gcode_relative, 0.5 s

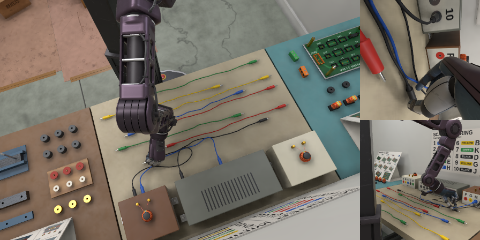R 103 -489 18, -52 -33 -79, 53 -85 0, 9, tips 12 24 105, 13 55 105, 6 36 63, -8 34 56, -18 33 50. Base. Camera 299 -653 965, -12 34 -93, 98 21 -5

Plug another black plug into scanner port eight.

G91 G1 X1.3 Y2.2 Z-1.4 A-0.3 B0.6 C-0.5 S9.3
